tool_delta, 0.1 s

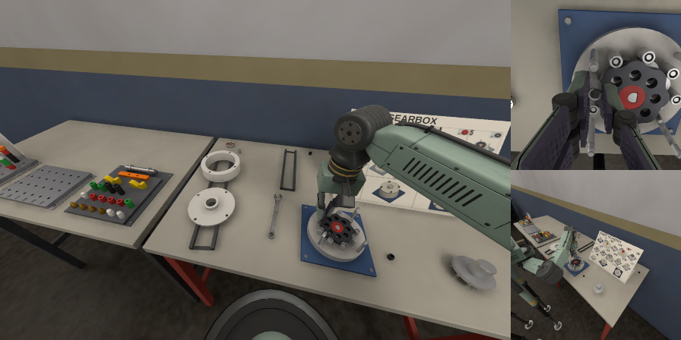R 189 397 276, 0 100 0, 98 0 -18, 11. Base. Head 12 42. Camera 488, 0 67 74, 100 0 0

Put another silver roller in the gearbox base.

R499500500501501500489 B500500500 E501500
